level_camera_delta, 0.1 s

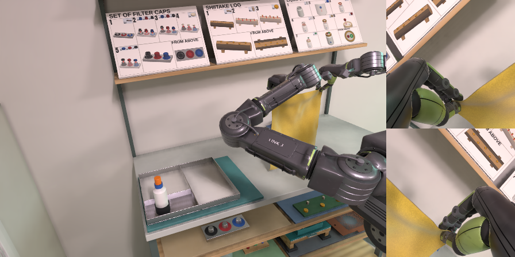R 516 317 1033, -14 87 47, -47 -47 74, 0, tips 15 36 124, 24 46 124, 7 48 126, -10 43 56, -22 42 51. L 313 319 968, -16 87 47, 19 49 -85, 0, tips 15 -37 124, 25 -47 125, 6 -46 124, -10 -43 56, -22 -42 51. Base. Camera 699, -4 41 91, 100 9 0

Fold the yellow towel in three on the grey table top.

R500500500500500500501t504534483i494485492m497483489r499500500l501499501 Lt505464482i493515492m498514491r499500500l501501500 B500500500
